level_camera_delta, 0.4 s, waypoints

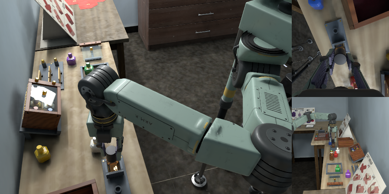R -98 590 398, 1 100 0, -100 1 2, 32. Camera 699, 0 69 72, 100 0 0

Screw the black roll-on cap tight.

R499502501500523501494
